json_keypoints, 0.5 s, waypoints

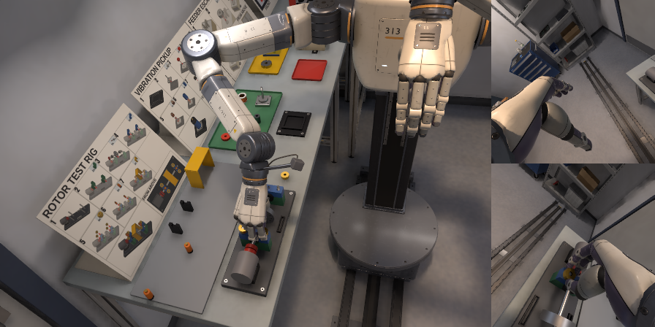R 564 -298 95, 0 0 -100, 100 4 0, 12, tips 12 32 123, 24 61 125, 4 57 124, -10 42 57, -22 41 52. L 508 -8 487, 0 0 -100, -100 0 0, 96, tips 15 12 123, 21 -106 124, 4 -106 125, -13 -107 122, -28 -104 102. Base. Camera 1068 -37 948, -61 -32 -73, -30 94 -16
{"right": {"points": [564.0, -298.7, 215.0, 548.2, -298.8, 94.9, 580.4, -297.5, 95.0], "thumb": [11.7, 32.0, 123.0], "index": [24.0, 61.3, 125.3], "middle": [4.2, 57.2, 124.3], "ring": [-10.3, 41.7, 56.9], "little": [-21.7, 41.3, 51.6]}, "left": {"points": [508.0, -8.3, 606.9, 450.0, -8.1, 486.9, 566.0, -8.2, 486.9], "thumb": [15.0, 12.0, 123.1], "index": [21.1, -105.7, 124.2], "middle": [4.0, -106.2, 125.3], "ring": [-12.6, -106.9, 121.5], "little": [-28.2, -104.4, 102.2]}, "base": [0.0, 0.0, 0.000]}

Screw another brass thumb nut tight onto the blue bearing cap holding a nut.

{"right": {"points": [563.7, -295.7, 215.8, 554.7, -290.3, 95.9, 572.5, -299.6, 95.8], "thumb": [19.0, 63.3, 109.5], "index": [20.0, 39.4, 116.4], "middle": [4.8, 43.8, 116.3], "ring": [-9.6, 41.1, 57.1], "little": [-21.6, 42.2, 50.7]}, "left": {"points": [507.8, -6.9, 606.9, 449.7, -6.8, 486.9, 565.7, -6.9, 486.9]}, "base": [0.9, 0.0, 0.000]}
